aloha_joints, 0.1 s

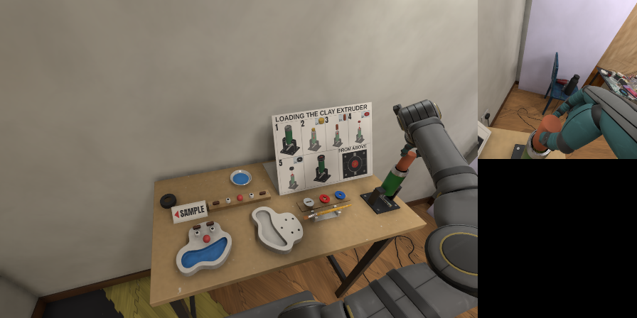R joints 97 55 88 70 -93 78 97, 368 -502 228, 37 -15 -92, -39 -92 0, 15, tips 14 20 104, 13 57 105, 5 38 53. Torso joints 455. Base. Camera 21 135 637, 74 -20 -64, -27 -96 0
[1.692, 0.963, 1.534, 1.215, -1.631, 1.362, 1.687, 0.19, 0.014, 0.020, 0.104, 0.013, 0.057, 0.105, 0.005, 0.038, 0.053, 0.455, 0.000, 0.000, 0.000]

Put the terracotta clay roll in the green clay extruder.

[1.710, 0.983, 1.512, 1.273, -1.653, 1.326, 1.736, 0.00, 0.015, 0.030, 0.102, 0.014, 0.047, 0.103, 0.005, 0.038, 0.053, 0.455, 0.000, 0.000, 0.000]
